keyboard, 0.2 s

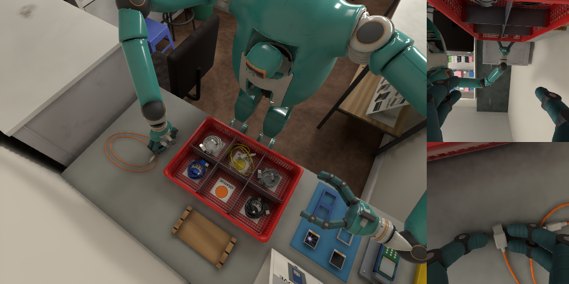R -203 799 389, -4 100 -4, -68 -6 -73, 24, tips 0 -21 129, 12 20 131, -12 20 130. L 274 603 138, -83 8 55, -55 0 -83, 110, tips 0 64 145, 12 -63 146, -12 -63 147. Base. Camera 1620, -1 89 45, 100 1 0

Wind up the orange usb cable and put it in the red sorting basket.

R> a2 f2 s2
